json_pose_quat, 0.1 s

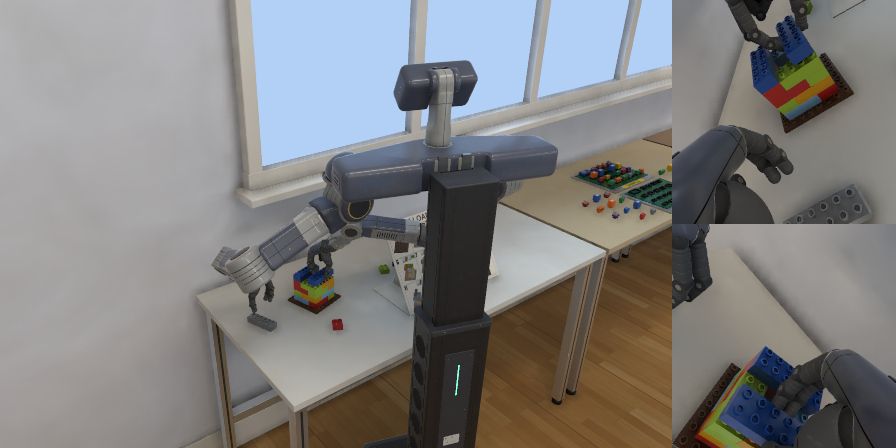R 391 212 895, 0 0 -100, 80 60 0, 25, tips 15 25 124, 23 66 125, 7 65 125, -10 43 56, -22 42 51. L 333 419 856, 1 -1 -100, -69 73 -1, 52, tips 15 -13 125, 24 -81 126, 6 -80 125, -10 -40 66, -22 -39 60. Base. Camera -1215 609 1917, 86 -24 -46, -28 -96 -1
{"right": {"position": [0.391, 0.212, 0.895], "rotation": [0.000, -0.448, -0.894, -0.001], "gripper": 0.025, "thumb": [0.015, 0.025, 0.124], "index": [0.023, 0.066, 0.125], "middle": [0.007, 0.065, 0.125], "ring": [-0.010, 0.043, 0.056], "little": [-0.022, 0.042, 0.051]}, "left": {"position": [0.333, 0.419, 0.856], "rotation": [0.001, -0.369, 0.929, -0.007], "gripper": 0.052, "thumb": [0.015, -0.013, 0.125], "index": [0.024, -0.081, 0.126], "middle": [0.006, -0.080, 0.125], "ring": [-0.010, -0.040, 0.066], "little": [-0.022, -0.039, 0.060]}, "base": [0.000, 0.000, 0.000]}

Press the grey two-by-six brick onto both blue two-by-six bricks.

{"right": {"position": [0.391, 0.213, 0.894], "gripper": 0.011, "thumb": [0.018, 0.058, 0.112], "index": [0.022, 0.051, 0.120], "middle": [0.006, 0.049, 0.118], "ring": [-0.011, 0.042, 0.056], "little": [-0.021, 0.042, 0.051]}, "left": {"position": [0.325, 0.420, 0.834], "rotation": [-0.002, -0.345, 0.939, -0.002], "thumb": [0.016, -0.014, 0.125], "middle": [0.006, -0.081, 0.125], "little": [-0.021, -0.039, 0.059]}}
